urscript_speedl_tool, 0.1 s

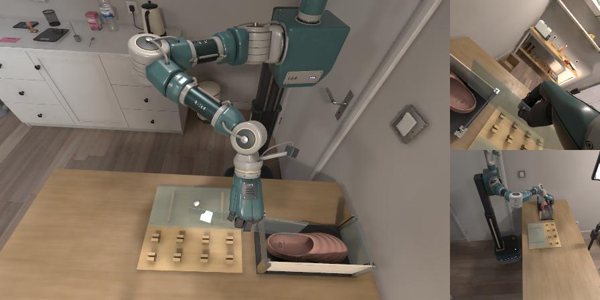R 86 530 210, -3 100 -2, 5 -2 -100, 0, tips 16 41 124, 22 54 127, 5 52 125, -12 50 121, -27 49 109. Base. Camera 802, 4 77 64, 100 -5 0

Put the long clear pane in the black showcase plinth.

speedl(in_tool([0.278, -0.060, -0.020, -0.04, -0.03, -0.06]), a=5)
rq_move(255)
set_thumb([0.000, 0.000, 0.000])
set_index([0.000, 0.000, 0.000])
set_middle([0.000, 0.000, 0.000])
set_ring([0.000, 0.000, 0.000])
set_little([0.000, 0.000, 0.000])
set_base([0.000, 0.000, 0.00])
